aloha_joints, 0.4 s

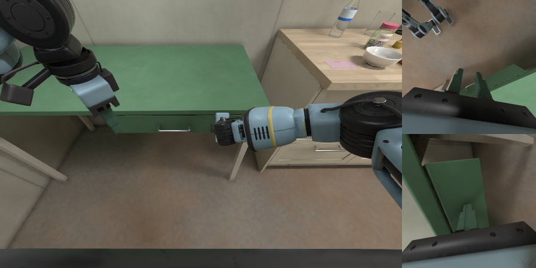R joints 116 16 -119 85 28 -57 14, 670 -80 747, 76 0 -65, -65 -1 -76, 0. L joints 137 48 -89 115 106 -97 24, 449 205 988, -1 -1 -100, 70 72 -1, 28. Torso joints 351. Base. Head 0 51. Camera 209 0 1246, 63 0 -78, 0 -100 0
[2.391, 0.834, -1.556, 2.002, 1.848, -1.685, 0.416, 0.26, 2.023, 0.281, -2.076, 1.488, 0.492, -1.002, 0.238, 0.00, 0.351, 0.000, 0.000, 0.000, 0.001, 0.889]

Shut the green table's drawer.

[2.392, 0.834, -1.556, 2.004, 1.848, -1.685, 0.417, 0.26, 2.032, 0.307, -2.072, 1.566, 0.474, -1.050, 0.261, 0.13, 0.351, 0.000, 0.000, 0.000, 0.002, 0.890]
